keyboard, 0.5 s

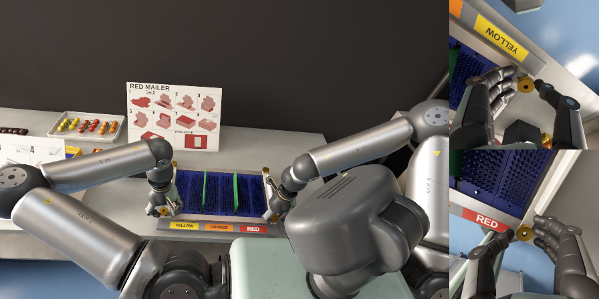R 264 761 482, 1 100 7, 85 -5 53, 34, tips 0 -26 145, 23 24 147, 0 25 147, -23 24 146. L -125 760 478, 0 100 6, -85 3 -53, 37, tips 0 26 145, 23 -24 147, 0 -28 147, -23 -23 146. Base. Camera 806, 7 68 73, 99 -11 0

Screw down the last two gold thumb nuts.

R> a1 r1 s1 e1 x11 thumb 0 5 0 index 0 -5 0 middle 0 -6 0 ring 0 -3 0 L> a1 r1 e2 x2 thumb 0 1 -1 index 0 5 0 middle 0 -11 2 ring 0 6 -1
